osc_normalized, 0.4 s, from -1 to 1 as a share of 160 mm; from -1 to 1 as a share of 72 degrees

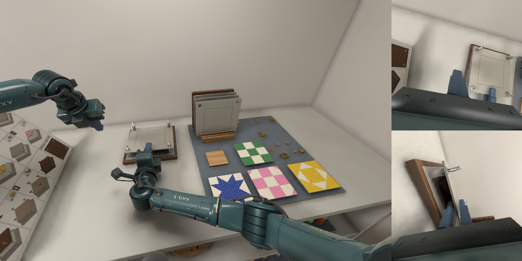R 603 59 52, 99 -5 -9, 9 -1 100, 14. L 650 215 139, 42 -10 -90, -5 -99 9, 0. Base. Head -12 38. Camera 114 -17 494, 77 -16 -61, -20 -98 0

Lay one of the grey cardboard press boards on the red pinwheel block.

[0.000, 0.000, 0.000, 0.000, 0.000, 0.000, 0.64, 0.000, 0.000, 0.000, 0.000, 0.000, 0.000, 1.00, 0.000, 0.000, 0.000, 0.000, 0.000]
